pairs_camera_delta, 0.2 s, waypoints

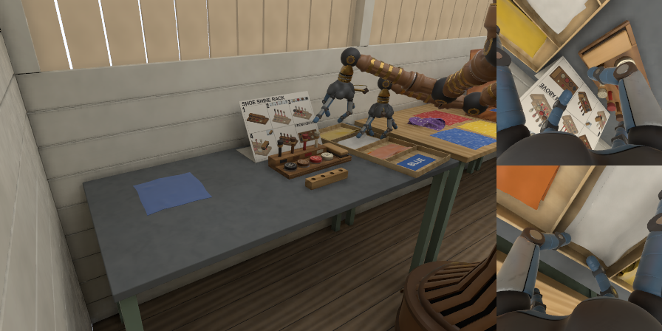R 712 -171 1789, 1 91 42, -49 -37 79, 49, tips 0 -34 179, 146 0 157, 0 34 179, -146 0 158. L 413 -237 1559, -10 81 58, 64 49 -59, 48, tips 0 34 179, 146 0 157, 0 -33 179, -144 0 160. Base. Camera 640, -1 -91 -42

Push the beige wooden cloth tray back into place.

R: position x=+4 y=+0 z=+4 grip=+1 thumb thumb_x=+0 thumb_y=+0 thumb_z=+0 index index_x=-1 index_y=+0 index_z=+0 middle middle_x=+0 middle_y=+0 middle_z=+0 ring ring_x=+0 ring_y=+0 ring_z=+0 | L: position x=+0 y=+0 z=+0 grip=+1 index index_x=-1 index_y=+0 index_z=+0 middle middle_x=+0 middle_y=+0 middle_z=+0 ring ring_x=-4 ring_y=+0 ring_z=-4 | base forward=+0 left=+0 turn_left=+0.0
